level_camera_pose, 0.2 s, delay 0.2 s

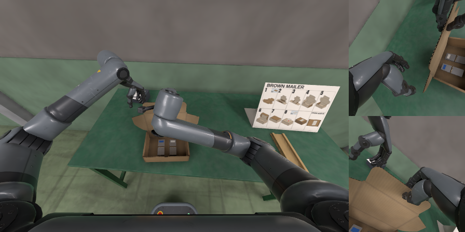R -37 382 402, -1 95 30, -2 -30 95, 0, tips 16 39 123, 24 53 125, 6 53 124, -14 43 56. L -196 410 449, -14 94 -30, -49 -33 -81, 56, tips 16 -10 124, 27 -83 125, 6 -83 124, -16 -83 121. Base. Head 0 49. Camera 665, 0 75 66, 100 0 0
R491596351499595530498470595000t500500500i500500500m500500500r500500500 L451603362486594470451467419056t500500500i500500500m500500500r500500500 B500500500 E500500

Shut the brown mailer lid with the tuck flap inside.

R491596347499588548498452588000t503523489i499486494m500490494 L451602362486594470451467419056 E499500
